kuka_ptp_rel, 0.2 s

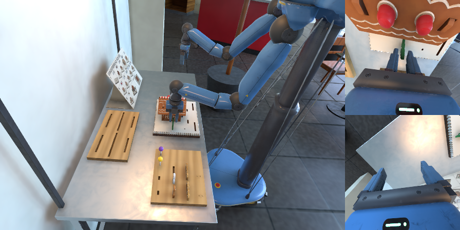R joints 4 28 88 0 -115 -4, 584 -255 239, 0 0 -100, 0 100 0, 94. L joints 7 7 94 0 -100 102, 476 262 106, 0 0 -100, -95 -32 0, 24. Torso joints 840. Base. Camera 243 1095 872, 21 -73 -65, -94 -33 7

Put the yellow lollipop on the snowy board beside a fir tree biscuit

L: PTP_REL {A1 0.07, A2 0.34, A3 3.19, A4 0.00, A5 -3.54, A6 -0.08}
